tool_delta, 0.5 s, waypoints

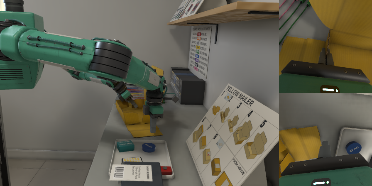R 71 416 958, 0 100 1, 26 1 -97, 0. L -11 429 1337, 61 77 18, 27 0 -96, 2. Base. Camera 457, 1 25 97, 100 -3 0

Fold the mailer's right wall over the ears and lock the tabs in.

R501499514500500500500 L495501508499501499498 B500500500
